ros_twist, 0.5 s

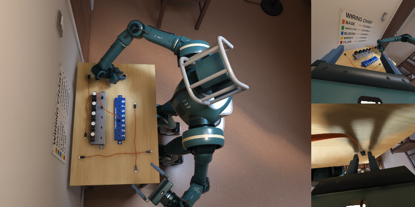R 391 -269 22, -62 -26 -74, 40 -92 -1, 28. L 309 349 305, 71 -70 -12, -69 -72 10, 110. Base. Camera 422 465 1505, -14 -35 -93, -99 5 13

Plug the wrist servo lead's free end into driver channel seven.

right_twist: {linear: {x: -0.003, y: -0.003, z: -0.012}, angular: {x: 0.00, y: 0.02, z: 0.02}}
right_gripper: {position: 0.000}
left_twist: {linear: {x: 0.000, y: 0.000, z: 0.000}, angular: {x: 0.00, y: 0.00, z: 0.00}}
left_gripper: {position: 0.110}
cmd_vel: {linear: {x: 0.000, y: 0.000}, angular: {z: 0.000}}
